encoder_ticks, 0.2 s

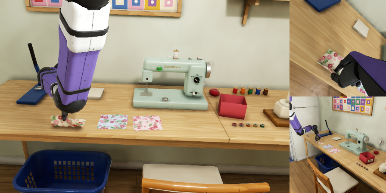R joints -37 22 75 67 -81 -28, 428 234 813, -41 3 -91, 91 -4 -41, 0, tips 22 40 122, 21 53 120, 5 29 74, -8 26 68, -18 29 65. Torso joints 499. Base. Camera -539 -127 1366, 91 0 -41, 2 -100 4
1624,2297,2899,2816,1122,1732,0,22,40,122,21,53,120,5,29,74,-8,26,68,-18,29,65,499,0,0,2048

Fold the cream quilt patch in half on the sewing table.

1631,2318,2868,2831,1111,1710,0,21,43,121,20,49,119,5,29,74,-9,26,68,-16,29,65,499,0,0,2048
